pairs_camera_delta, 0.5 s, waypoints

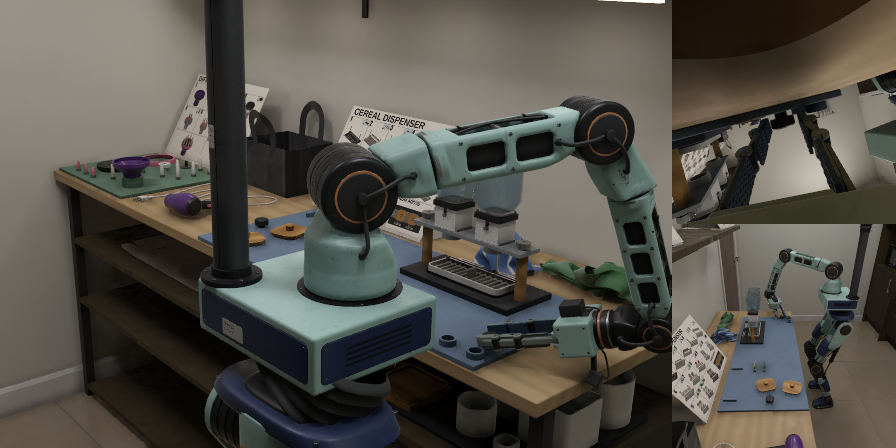R 279 197 1493, -83 13 54, -50 25 -83, 43. Base. Camera 669, 1 -95 -30

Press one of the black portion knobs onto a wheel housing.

position x=+0 y=+1 z=+0 rotation rx=+0.0 ry=+0.1 rz=-0.1 grip=-40 | base forward=+0 left=+0 turn_left=+0.0
